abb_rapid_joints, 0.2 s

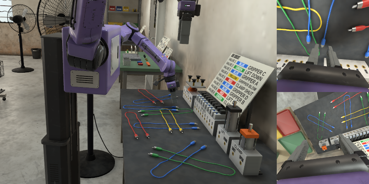R joints 170 32 42 105 4 -109 78, 391 -163 459, 0 0 -100, 0 100 0, 94. L joints 139 80 11 122 -99 -58 66, 428 372 52, 28 2 -96, -5 100 0, 27. Torso joints 832. Base. Camera 305 -1079 541, -6 95 -30, 100 8 5
T_ROB_R: MoveAbsJ [169.7,32.0,42.1,105.3,4.3,-108.6,78.2], vmax, fine, tool0;
T_ROB_R: g_MoveTo 94.0;
T_ROB_L: MoveAbsJ [139.4,79.8,10.9,122.3,-99.0,-57.7,66.1], vmax, fine, tool0;
T_ROB_L: g_MoveTo 26.9;
Set_torso [831.7];
Set_base [0.0,0.0,0.0];

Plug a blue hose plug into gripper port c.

T_ROB_L: MoveAbsJ [137.1,78.2,11.7,121.7,-100.0,-55.6,66.7], vmax, fine, tool0;
Set_base [0.1,0.0,0.0];
